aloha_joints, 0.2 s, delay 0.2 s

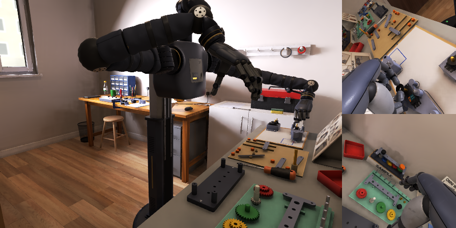R joints 106 89 -86 124 -100 77 -144, 448 -377 314, 0 0 -100, 100 0 0, 96, tips 15 -12 123, 21 106 124, 4 106 125, -13 107 122, -28 104 102. L joints 67 52 -73 56 115 -86 -102, 551 383 75, 2 2 -100, 17 99 2, 5, tips 18 -32 106, 18 -60 108, 7 -45 65, -10 -42 57, -22 -41 52. Torso joints 727. Base. Camera 646 -942 388, -57 79 -22, 81 59 0
[1.165, 0.906, -1.272, 0.971, 2.002, -1.499, -1.778, 0.05, 0.018, -0.032, 0.106, 0.018, -0.060, 0.108, 0.007, -0.045, 0.065, -0.010, -0.042, 0.057, -0.022, -0.041, 0.052, 1.852, 1.549, -1.494, 2.166, -1.740, 1.338, -2.505, 1.00, 0.015, -0.012, 0.123, 0.021, 0.106, 0.124, 0.004, 0.106, 0.125, -0.013, 0.107, 0.122, -0.028, 0.104, 0.102, 0.727, 0.000, 0.000, 0.000]

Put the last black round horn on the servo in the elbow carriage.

[1.155, 0.895, -1.272, 0.956, 1.999, -1.497, -1.795, 0.02, 0.018, -0.033, 0.105, 0.019, -0.057, 0.106, 0.007, -0.045, 0.065, -0.010, -0.041, 0.058, -0.021, -0.040, 0.053, 1.852, 1.549, -1.494, 2.165, -1.741, 1.338, -2.505, 1.00, 0.015, -0.012, 0.123, 0.021, 0.106, 0.124, 0.004, 0.106, 0.125, -0.013, 0.107, 0.122, -0.028, 0.104, 0.102, 0.727, 0.000, 0.000, 0.000]
